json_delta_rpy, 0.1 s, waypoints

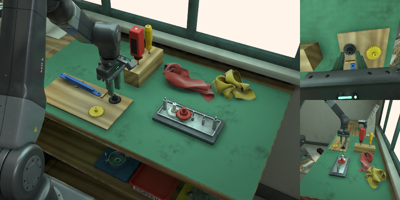R 565 79 66, 0 0 -100, -100 5 0, 31. Base. Camera -141 -452 826, 64 35 -68, 47 -88 -1

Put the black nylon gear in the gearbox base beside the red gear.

{"arm": {"position": {"x": -0.5, "y": 2.9, "z": -9.8}, "rotation": {"roll": 0.2, "pitch": -0.1, "yaw": 0.0}}, "base": {"forward": 0.0, "left": 0.8, "turn_left": 0.0}}
